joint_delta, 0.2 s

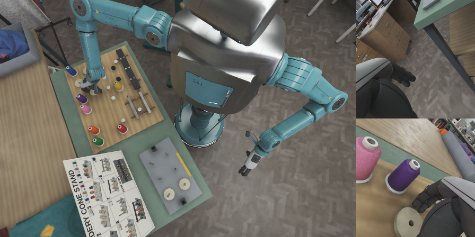R joints 10 97 -60 102 26 -45 128, 270 -639 23, 0 -1 -100, 32 -95 1, 65, tips 15 5 124, 21 86 125, 4 85 125. L joints -32 52 -8 128 7 -48 48, 294 325 -14, 0 0 -100, -100 0 0, 96, tips 15 12 123, 21 -106 124, 4 -106 125. Torso joints 358. Base. Camera 477 44 928, -27 -15 -95, -41 91 -3

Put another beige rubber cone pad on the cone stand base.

R500495500497499501499477t500513500i500489500m500489500 L501499499501500498500500 B500500500
